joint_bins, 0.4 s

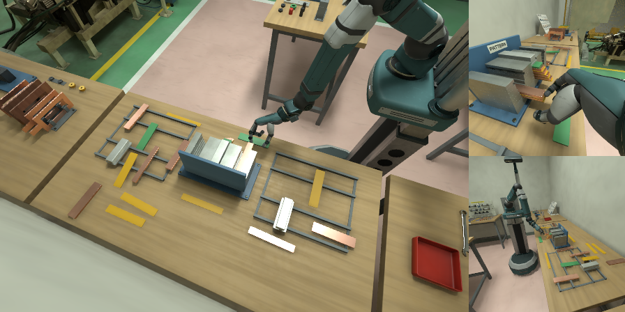R joints -39 51 117 -41 55, 489 390 71, 3 65 -76, 100 -4 0, 24, tips 15 20 124, 15 74 126, 6 44 74. Torso joints 743. Base. Camera 383 895 842, 19 -46 -87, -93 -37 -1

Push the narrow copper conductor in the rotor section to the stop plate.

126 129 124 132 128 64 128 128 128 128 128 127 128 128 128 128 128 128 128
